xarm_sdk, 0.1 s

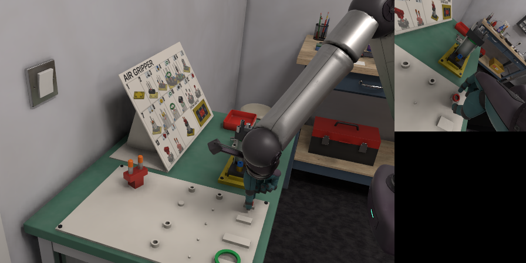R 435 119 24, 1 2 -100, -1 -100 -2, 18, tips 15 24 125, 15 70 126, 6 44 74, -9 40 66, -21 39 60. Base. Camera 344 881 588, 27 -85 -46, -94 -33 6
arm.set_servo_cartesian([434.6, 119.1, 23.9, -178.8, -0.8, -0.4])
arm.set_gripper_position(157)
arm.move_thumb(15.1, 24.0, 124.7)
arm.move_index(14.8, 69.8, 125.8)
arm.move_middle(6.4, 43.8, 74.1)
arm.move_ring(-9.5, 40.1, 65.8)
arm.move_little(-20.9, 38.8, 59.5)
base.move(0.0, 0.0, 0.0)

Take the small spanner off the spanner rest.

arm.set_servo_cartesian([434.3, 118.8, 48.7, -178.8, -0.8, -0.3])
arm.set_gripper_position(158)
arm.move_thumb(15.3, 23.3, 124.8)
arm.move_index(14.6, 69.5, 125.7)
arm.move_middle(6.4, 44.0, 74.0)
arm.move_ring(-9.5, 40.1, 66.0)
arm.move_little(-20.6, 38.9, 59.6)
